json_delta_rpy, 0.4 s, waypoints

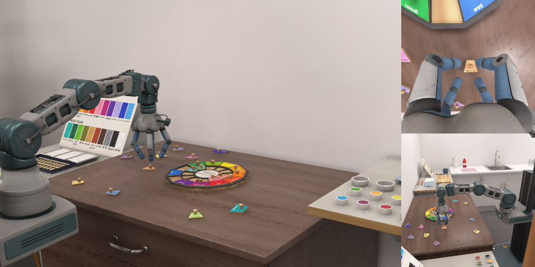R 689 101 910, 1 0 -100, -63 78 0, 49, tips 0 -34 157, 35 0 157, 0 34 157, -34 0 157. Base. Camera -853 -1313 1508, 77 59 -25, 60 -80 -5

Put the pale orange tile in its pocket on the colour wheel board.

{"arm": {"position": {"x": -4.8, "y": 8.9, "z": -3.1}, "rotation": {"roll": -0.2, "pitch": 0.4, "yaw": 2.0}, "thumb": {"thumb_x": 0.0, "thumb_y": -0.1, "thumb_z": 0.0}, "index": {"index_x": 0.1, "index_y": 0.0, "index_z": 0.0}, "middle": {"middle_x": 0.0, "middle_y": 0.1, "middle_z": -0.1}, "ring": {"ring_x": -0.1, "ring_y": 0.0, "ring_z": -0.1}}}
